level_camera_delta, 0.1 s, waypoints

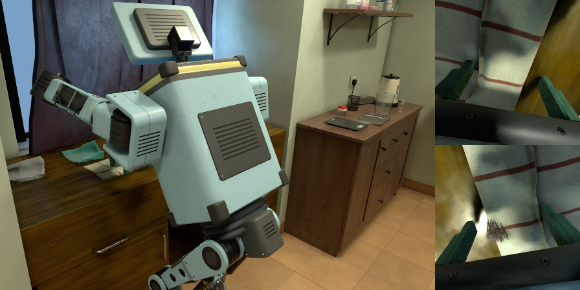R -312 614 1383, -3 100 2, -73 -4 69, 92. L -393 616 1301, -2 100 2, 73 3 -68, 92. Base. Camera 1399, 1 36 93, 100 -4 0

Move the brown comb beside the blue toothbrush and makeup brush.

R500509500500500500500 L500508500500500500499 B500500500
